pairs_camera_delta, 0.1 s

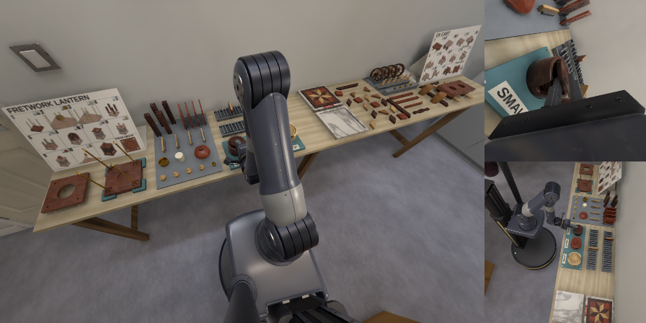R -20 -81 764, -30 -57 77, -11 -78 -62, 17. Base. Head -12 57. Camera 1486, 0 -54 -84

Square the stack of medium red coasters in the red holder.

position x=+0 y=-1 z=+1 rotation rx=-3.0 ry=+0.9 rz=-0.6 grip=+6 | base forward=+0 left=+0 turn_left=+0.0
